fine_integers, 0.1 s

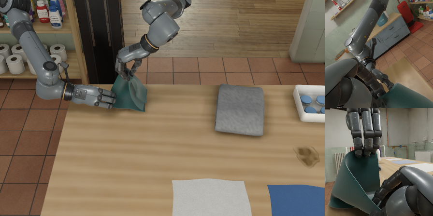R 560 127 894, -41 64 -65, 58 74 35, 9, tips 17 32 124, 24 58 125, 6 57 125, -13 55 121. L 546 196 997, 1 -10 -99, -7 99 -10, 1, tips 16 -37 123, 24 -55 125, 6 -55 125, -13 -48 121. Camera 1507 310 1803, -70 0 -71, 0 100 0
55982,12681,89425,-6090,-23214,-7427,883,1688,3214,12362,2446,5785,12495,560,5707,12510,-1326,5478,12122,54609,19649,99714,-1162,31297,-1638,114,1642,-3743,12290,2416,-5475,12507,560,-5540,12517,-1265,-4812,12132

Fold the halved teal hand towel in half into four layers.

55983,12676,89408,-6091,-23214,-7422,0,1688,3720,12362,2346,5181,12497,560,5109,12510,-1276,4877,12122,54616,19643,99722,-1166,31303,-1646,0,2077,-6388,11083,2318,-3780,11755,560,-4493,11991,-1280,-4872,12130
